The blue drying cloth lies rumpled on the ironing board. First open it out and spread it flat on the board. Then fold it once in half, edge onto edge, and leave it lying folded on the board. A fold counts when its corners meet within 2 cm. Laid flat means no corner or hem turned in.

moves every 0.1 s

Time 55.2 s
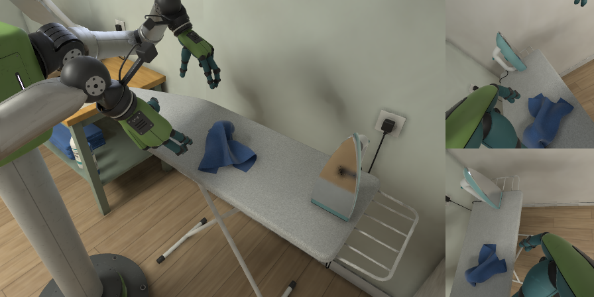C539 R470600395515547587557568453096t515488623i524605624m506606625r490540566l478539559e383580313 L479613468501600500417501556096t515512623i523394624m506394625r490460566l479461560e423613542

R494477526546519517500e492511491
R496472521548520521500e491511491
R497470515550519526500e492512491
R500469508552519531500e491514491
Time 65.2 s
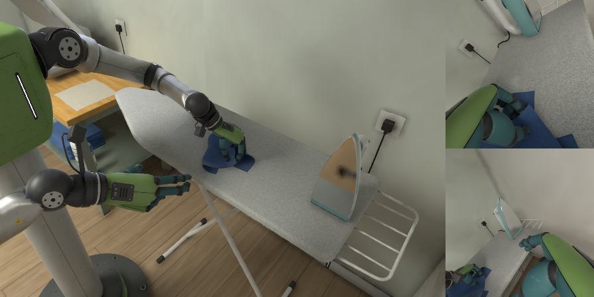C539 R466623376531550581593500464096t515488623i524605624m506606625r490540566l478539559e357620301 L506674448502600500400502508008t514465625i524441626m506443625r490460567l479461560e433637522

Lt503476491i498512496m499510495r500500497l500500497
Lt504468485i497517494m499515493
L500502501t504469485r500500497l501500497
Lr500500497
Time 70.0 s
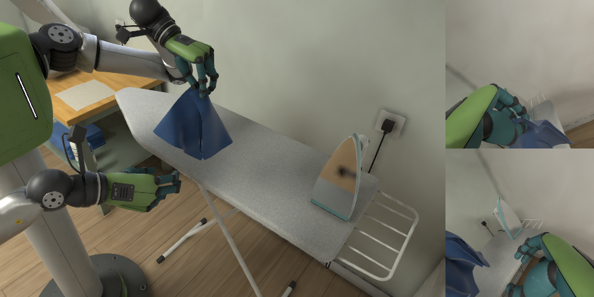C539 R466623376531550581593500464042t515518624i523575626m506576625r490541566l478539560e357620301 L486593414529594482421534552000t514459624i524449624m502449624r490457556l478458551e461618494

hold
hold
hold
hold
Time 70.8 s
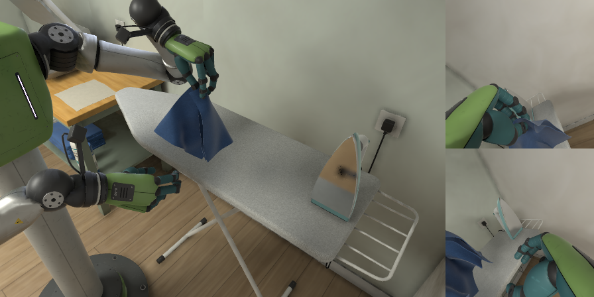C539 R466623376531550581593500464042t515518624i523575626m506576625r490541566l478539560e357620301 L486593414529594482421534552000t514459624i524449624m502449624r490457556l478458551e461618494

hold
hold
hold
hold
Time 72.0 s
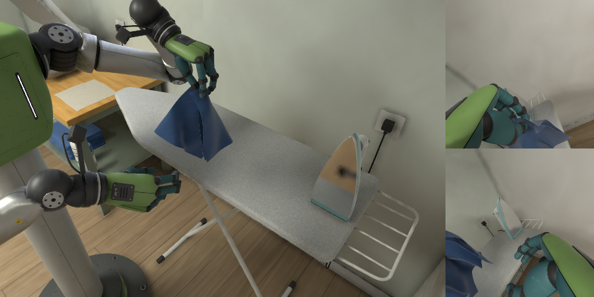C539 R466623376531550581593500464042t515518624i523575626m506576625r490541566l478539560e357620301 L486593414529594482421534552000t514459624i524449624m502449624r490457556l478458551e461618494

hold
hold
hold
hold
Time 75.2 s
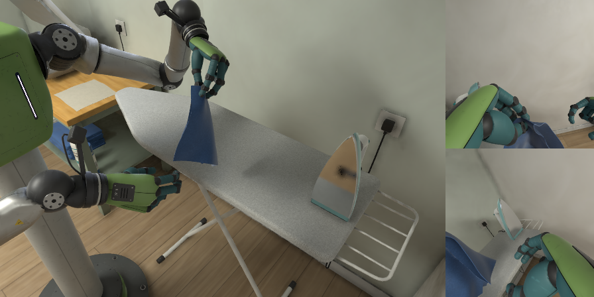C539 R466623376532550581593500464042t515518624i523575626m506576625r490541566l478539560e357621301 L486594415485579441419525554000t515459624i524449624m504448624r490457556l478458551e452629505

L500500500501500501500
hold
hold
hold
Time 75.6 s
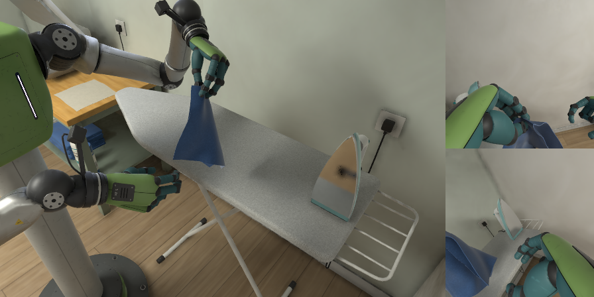C539 R466623376532550581593500464042t515518624i523575626m506576625r490541566l478539560e357621301 L486594415485580441419524554000t515459624i525449624m504448624r490457556l478458551e452628505

hold
hold
hold
hold
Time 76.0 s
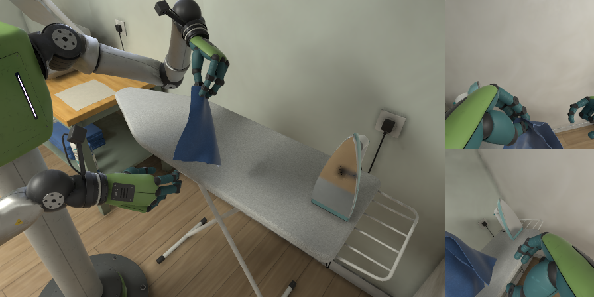C539 R466623376532550581593500464042t515518624i523575626m506576625r490541566l478539560e357621301 L486594415485580441419524554000t515459624i525449624m504448624r490457556l478458551e452628505

hold
hold
hold
hold
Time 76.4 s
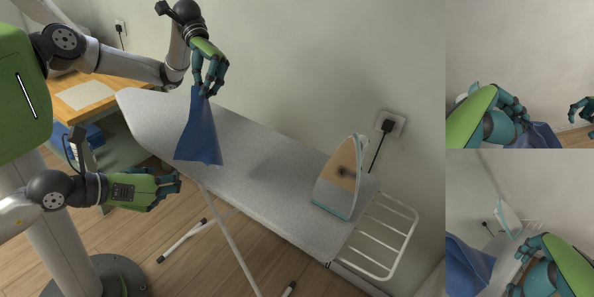C539 R466623376532550581593500464042t515518624i523575626m506576625r490541566l478539560e357621301 L486594415485580441419524554000t515459624i525449624m504448624r490457556l478458551e452628505

hold
hold
hold
hold
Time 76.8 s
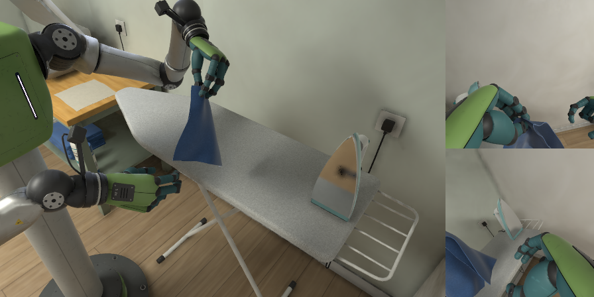C539 R466623376532550581593500464042t515518624i523575626m506576625r490541566l478539560e357621301 L486594415485580441419524554000t515459624i525449624m504448624r490457556l478458551e452628505

hold
hold
hold
hold
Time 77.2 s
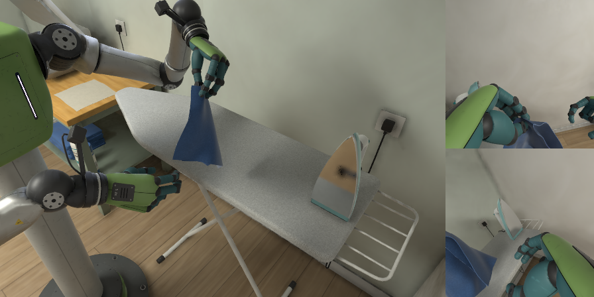C539 R466623376532550581593500464042t515518624i523575626m506576625r490541566l478539560e357621301 L486594415485580441419524554000t515459624i525449624m504448624r490457556l478458551e452628505

hold
hold
hold
hold
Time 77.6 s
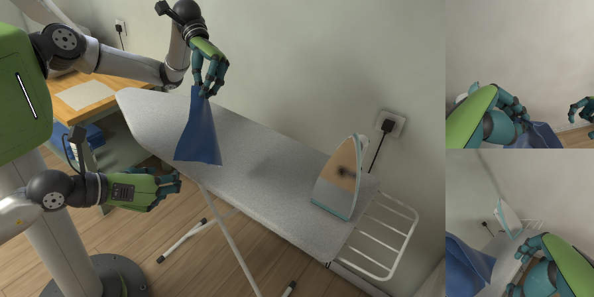C539 R466623376532550581593500464042t515518624i523575626m506576625r490541566l478539560e357621301 L486594415485580441419524554000t515459624i525449624m504448624r490457556l478458551e452628505

hold
hold
hold
hold
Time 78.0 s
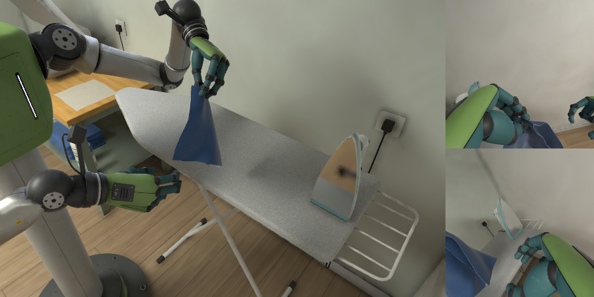C539 R466623376532550581593500464042t515518624i523575626m506576625r490541566l478539560e357621301 L486594415485580441419524554000t515459624i525449624m504448624r490457556l478458551e452628505

hold
hold
hold
hold
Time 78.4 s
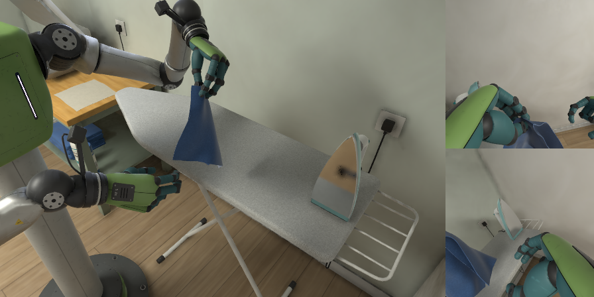C539 R466623376532550581593500464042t515518624i523575626m506576625r490541566l478539560e357621301 L486594415485580441419524554000t515459624i525449624m504448624r490457556l478458551e452628505

R499499503500503500500t500501500
R499497507500506501500t500502500i500498500m500498500
R498495512499510501500t500504500r500500499
R497493516499514501500t500502500r500499500
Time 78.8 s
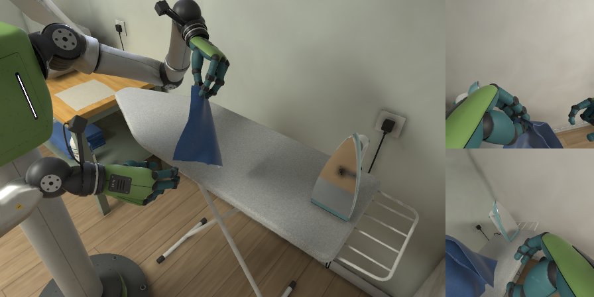C539 R466622379540551576588500453038t515521624i523573626m506574625r490541566l478539560e358624303 L486594415485580441419524554000t515459624i525449624m504448624r490457556l478458551e452628505

R497492519499516501500t500503500i500498500
R498492519499517501500t500505499i500496499m500497499r500500498l501500498
R499493519499516500500t499500500i500499500m500498500r500501500l501500500
R501495519499514500500
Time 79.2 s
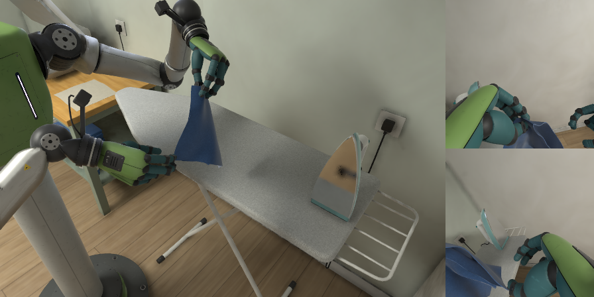C539 R465618387557552564575500433033t515523624i523571625m506572625r490540565l479539559e367630312 L486594415485580441419524554000t515459624i525449624m504448624r490457556l478458551e452628505

R505500518499510501500r500500501l500500501e523503521
R509506518499506501500e519502519
R513510515500503500500t500499500e514503516
R513512514500501500500
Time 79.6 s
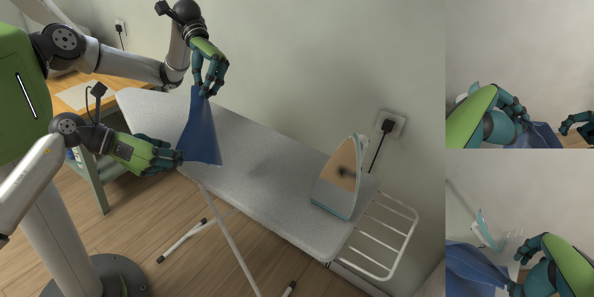C539 R470621394562553558569500427035t515522624i523572626m506572625r490540566l479539560e376631320 L486594415485580441419524554000t515459624i525449624m504448624r490457556l478458551e452628505

R510509510
R507506506
R503503503
R501501501
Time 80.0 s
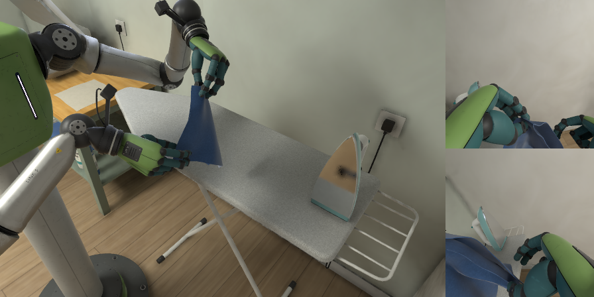C539 R472623397562553558569500427036t515521624i523572626m506572625r490540566l479539560e378633323 L486594415485580441419524554000t515459624i525449624m504448624r490457556l478458551e452628505

hold
hold
R502502503t500502500i500499500
R504504506t501508499i500496499m500497499r500500499l500500499
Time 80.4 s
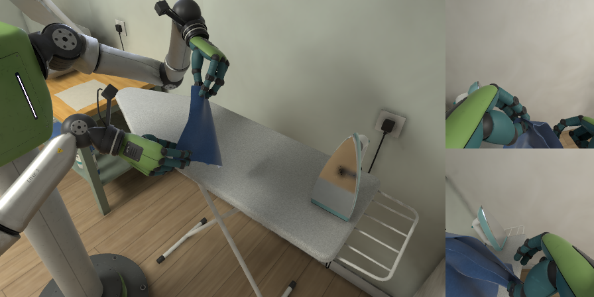C539 R473624397562553558569500427034t515522624i523571625m506572625r490540566l479539560e378633324 L486594415485580441419524554000t515459624i525449624m504448624r490457556l478458551e452628505

R503503505t500505500i500495500m501495500r499500500l500499500
Rt500504500i500496500l500499500
Rt500503500i500496500m500496500l500500501
Rt500503500i500495500m500496500l500501500
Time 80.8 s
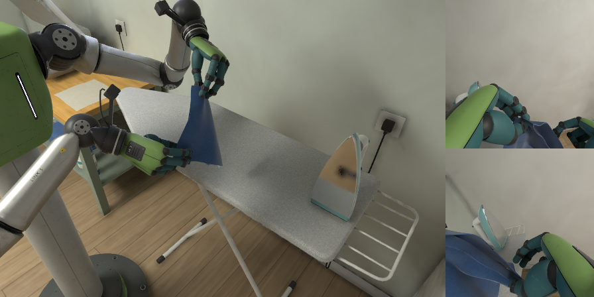C539 R474624398562553558569500427022t515528624i523565625m506566625r489540566l478539560e379633325 L486594415485580441419524554000t515459624i525449624m504448624r490457556l478458551e452628505

Rt500503500m500496500r501500500
Rt500503500i500496500m500496500
Rt500503500i500495500m500496500
Rt500504500i500495500m500496500
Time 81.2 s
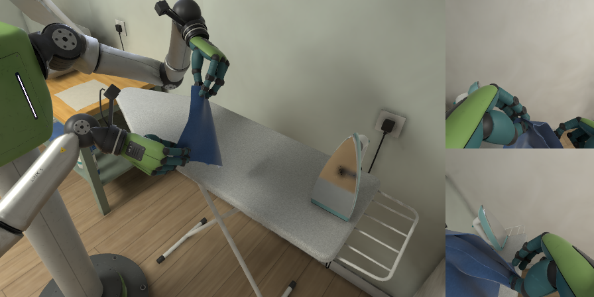C539 R474624398562553558569500427013t515532624i523559625m506561625r490540566l478539560e379633325 L486594415485579441419524554000t515459624i525449624m504448624r490457556l478458551e452628505

Rt500504500i500495500m500496500
Rt500504500i500495500m500496500
Rt500504500i500495500m500496500
Rt500504500i500495500m500495500
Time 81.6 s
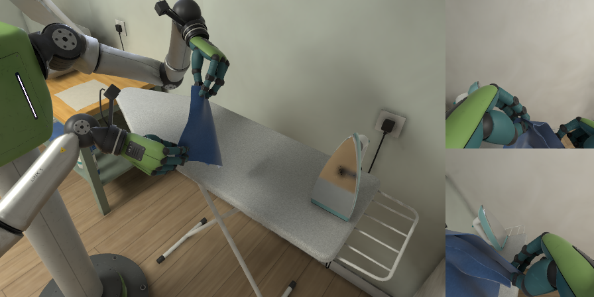C539 R474624398562553558569500427003t515537624i523553626m506556625r490540566l478539560e379633325 L486594415485579441419524554000t515459624i525449624m504448624r490457556l478458551e452628505

Rt500504500i500494499m500495500
Rt500504500i500494499m500495500
Rt500505500m500495500
Rt500507500m500494500
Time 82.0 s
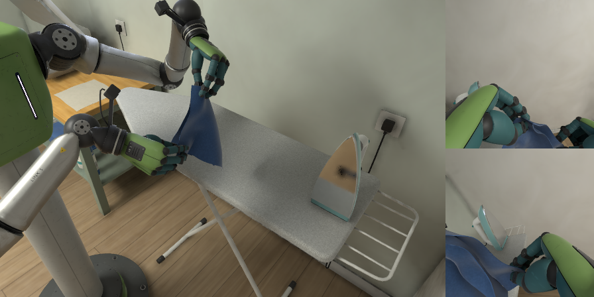C539 R474624398562553558569500427000t515538626i525551626m507551626r490540566l478539560e379633325 L486594415485580441419524554000t515459624i525449624m505448624r490457556l478458551e452628505

Rt500508499m499498499
Rt501519493i497490496m499492495r500500498l501500498
Rt503530486i494484493m498486491r500500497
Rt504535482i493482491m498483490l501500497
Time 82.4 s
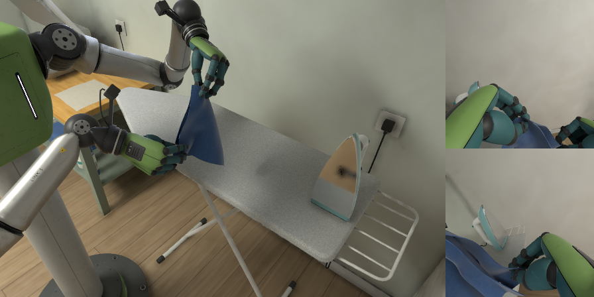C539 R474624398562553558569500427000t515541625i527548625m507549625r491540564l479539558e379633325 L486594415485580441419524554000t515459624i525449624m505448624r490457556l478458551e452628505

Rt504533483i492484492r500500497
Ri492485493r500500497l500500498
Rl500500498
Rr499500497l500500498
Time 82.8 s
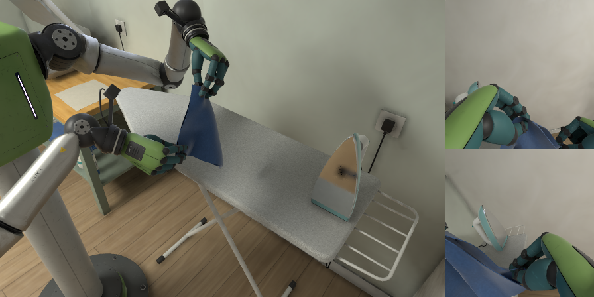C539 R474624398562553558569500427000t514542625i524549625m506548625r491540561l479540555e379633325 L486594415485580441419524554000t515459624i525449624m505448624r490457556l478458551e452628505

Ri494483492l500501498
Rr500501497l500501498
Rl500501498
Rr500501498l500501498
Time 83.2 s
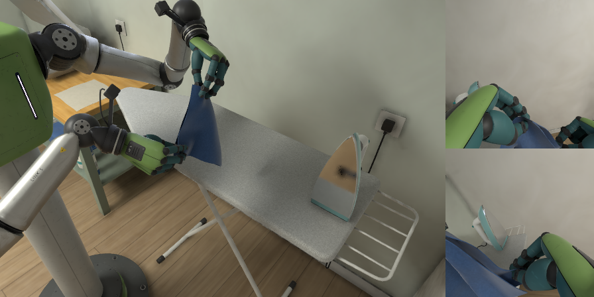C539 R474624398562553558569500427000t514542625i524549625m506548625r490541557l478541552e379633325 L486594415485580441419524554000t515459624i525449624m505448624r490457556l478458551e452628505

Rr500501499
Rl500501499
Rr499501499
Rr499501499
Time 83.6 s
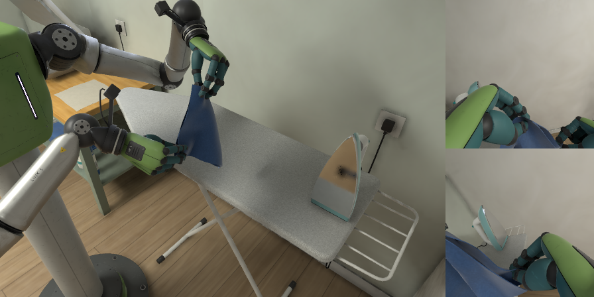C539 R474624398562553558569500427000t514542625i524549625m506548625r490542556l478542551e379633325 L486594415485580441419524554000t515459624i525449624m505448624r490457556l478458551e452628505

Rr500501499
hold
Rr500501500
hold
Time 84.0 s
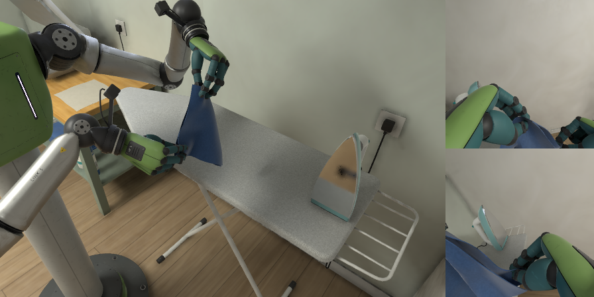C539 R474624398562553558569500427000t514542625i524549625m506548625r490543556l478542551e379633325 L486594415485580441419524554000t515459624i525449624m505448624r490457556l478458551e452628505

hold
hold
hold
hold
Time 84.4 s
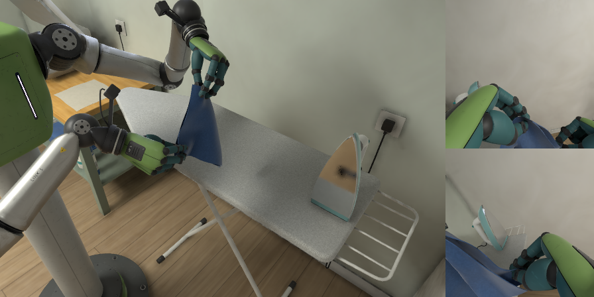C539 R474624398562553558569500427000t514542625i524549625m506548625r490543556l478542551e379633325 L486594415485580441419524554000t515459624i525449624m505448624r490457556l478458551e452628505

hold
hold
hold
hold
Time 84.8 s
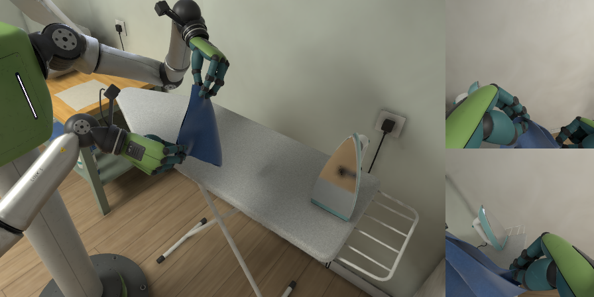C539 R474624398562553558569500427000t514542625i524549625m506548625r490543556l478542551e379633325 L486594415485580441419524554000t515459624i525449624m505448624r490457556l478458551e452628505

hold
R500500499499498499500 L499499500
R500499498497496498500 L497498500501499499500
R500497497495493496500 L494497500502499498500
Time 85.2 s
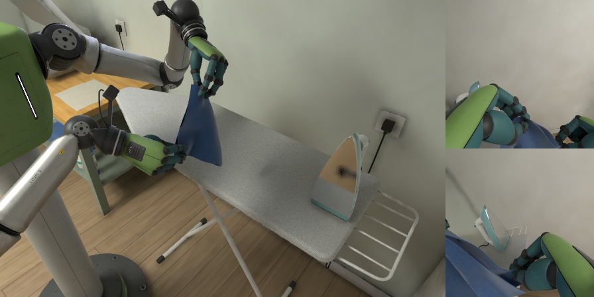C539 R474624398560553560572497430000t514542625i524549625m506548625r490543556l478542551e378633324 L485594415486580442419524553000t515459624i525449624m505448624r490457556l478458551e452628505

R500495496493490494500 L492497500503499497500
R500494494491487492500e490487480 L490497499504499497500
R500493493490484490500e488483476 L487496499505498496500
R501491492489483490500 L486495500506498496500
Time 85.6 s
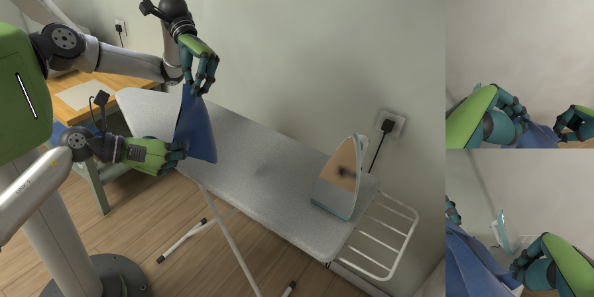C539 R474621395554554564583479448000t514542625i524549625m506548625r490543556l478542551e374628316 L480592414492585447419525553000t515459624i525449624m505448624r490457556l478458551e453625506

R501491493488483490500 L486495500506498496500
R501491493488482489500 L486495500506498496500
R501491493489481489500 L485495499506498496500
R501491492489482489500 L486496499506499496500
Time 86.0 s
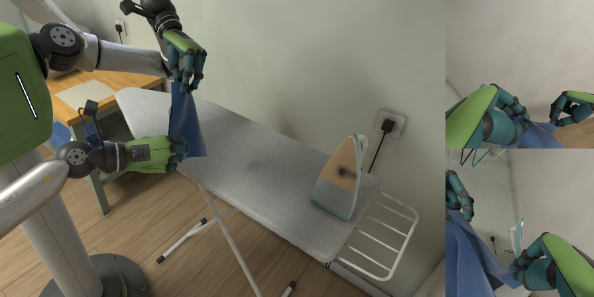C539 R474617393545558568588459477000t513542624i524549625m506549625r490543556l478542551e370617307 L474591414499589455419526553000t515459624i525449624m505448624r490457556l478458551e456620506

R501490493488482489500e497453483 L486496500506499496500
R500489494488484489500e500447487 L487496501505498497500
R500486493487486488500 L489497502503499498500
R499484494486488487500 L491498502501500500500
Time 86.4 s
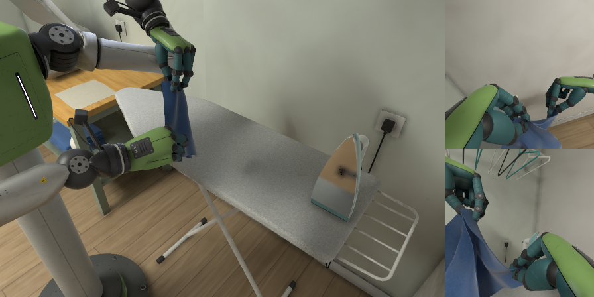C539 R474612390540564566582443506000t513543624i524549625m506548625r490543556l478542551e370597302 L469590415503592460419526553000t515459624i525449624m505448624r490457556l478458551e458616504

R499481494485490486500 L493500503500500502500
R498478495485493484500 L496501504497501505500
R497475497485496483500 L498503505495502507500
R497474498485497483500 L500504505494502508500
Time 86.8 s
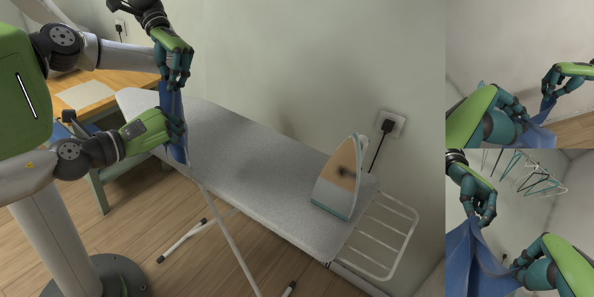C539 R473602388550567555565429527000t514543624i524549625m506548625r490543556l478542551e368584300 L467591417495590456418522553000t515459624i525449624m505448624r490457556l478458551e457617506

R497473498485497483500 L501504505494502508500
R497474498485495485500 L502504504494502507500
R498476499485494487500 L503504502494502507500
R499478500485493490500 L504504500495502507500
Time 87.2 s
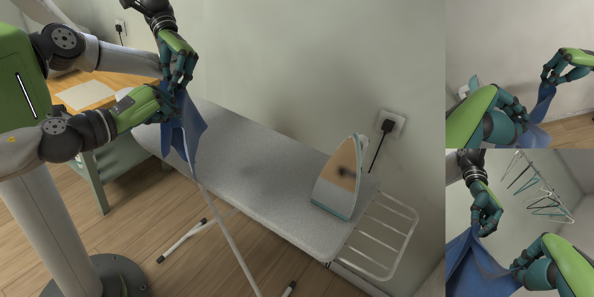C539 R472591387560566544546426548000t514543624i524549625m506548625r490543556l478542551e366574300 L467592418484584448417517554000t515459624i525449624m505448625r490457556l478458551e453623509

R499480500485492492500 L506503499496501506500
R500481501485492494500 L506503499496501506500
R500482501485491495500 L506503498495501506500
R500482501485490495500 L507503497495501505500
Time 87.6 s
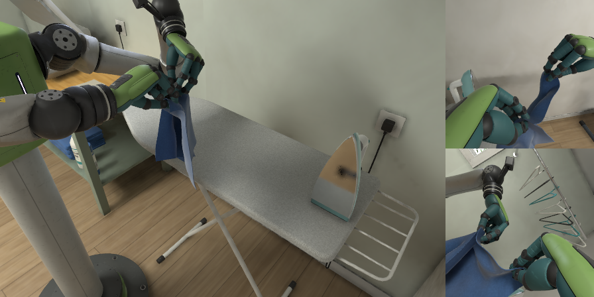C539 R472583386562570536532436569000t514543624i524549625m506548625r490543556l478542551e365555307 L470593416475578443417513554000t515459624i525449624m505448625r490457556l478458551e451627508

R500482500485490496500 L507503497496501505500
R500482500485491496500 L506503497496501505500t502478491i497508497m501509495r500501502l500501501
R500483500486491496500 L506503498496500505500t501493497i498500499m501502498r500501504l501502505
R500486500489492497500 L505503498497500504500t499506500i499493500m501494500r500502508l500501505
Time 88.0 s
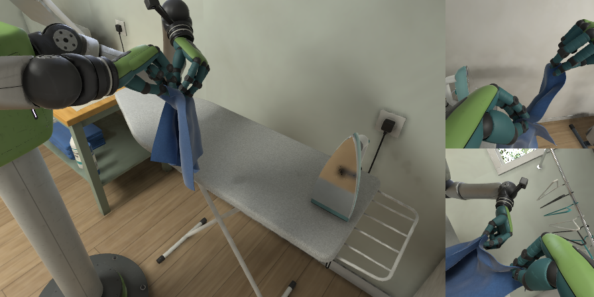C539 R472576386561573530518451585000t514543624i524550626m506548625r490543556l478542551e365540316 L472594415469573438417511554000t516459624i525446625m506446625r490458559l478460554e450631506

R500489500491492497500 L504502498498501503500t499504500i499496500m500497500l501502507
R500493499494493498500 L502501499499501502500t500510501i499492501m501492501r500501505
R500496500496493499500 L501501499499500502500t500506501i500496501m500496501
R500498500498493500500 Lt500507500i500494500m500493500l500500501
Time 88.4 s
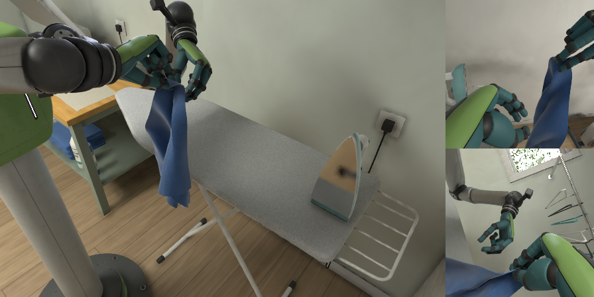C539 R472573386560574530507458590000t514543624i524549625m506548625r490543556l478542551e366537320 L473595414466570437417509555014t515468624i524438626m506439626r490460566l479461559e450632505

R500500500500494500500 Lt500502500i500499500m500498500
R500500499500494500500 Lt500506500i500494500m500494500
R500500500500494500500 Lt500502500i500498500m500498500
R501500500500494500500 L501499502t500507500i500494500m500494500
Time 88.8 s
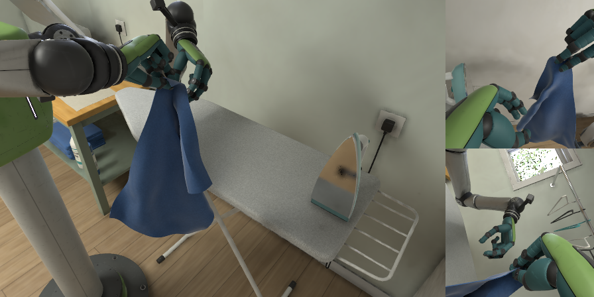C539 R472573386557574535499458591000t514543624i524549625m506548625r490543556l478542551e368539320 L473595414466570437417509555023t515472624i524434625m506434626r490460566l479461560e450632505

R501500499500493500500 L503499503500501500500t500502500i500498500m500499500
R501500499500493500500 L507497507499503501500t500506500i500494500m500494500
R501501499500492500500 L511496512498504502500t500502500i500498500m500498500
R501500500500490500500 L518496516498506503500t500505500i500495500m500495500
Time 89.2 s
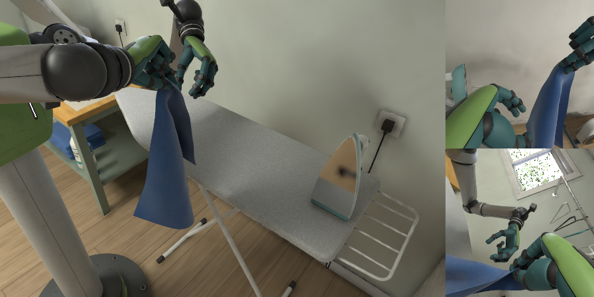C539 R472573386552574542489458590000t514543624i523548625m506548625r490543556l478542551e372542321 L477593418462568438419508558033t515477624i524429626m506429626r490460566l479461560e449632506

R501500499500490500500 L523497516498509505500t500502500i500499500m500498500
R501500498500490500500 L528501511497512506500t500503500i500497500m500497500
R501500499500490500500 L532506504497513506500
R501500499500491500500 L534513494497514506500t501502500i500498500m500498500
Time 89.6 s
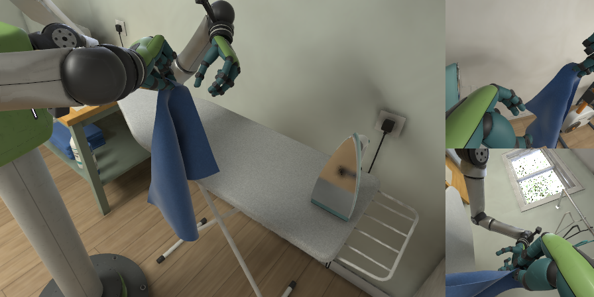C539 R472573386545574549475458587000t514543624i523548625m506548625r490543556l478542551e378546323 L489594422445562444431504572040t514480624i524426626m506426626r490460566l479461560e453630502

R501500500500491500500 L534519485497516507500
R501500499500493500500 L532523478498516507500t500501500
R501500499500494500500 L531524476498515506500
R500500499500494500500 L527521478498513505500
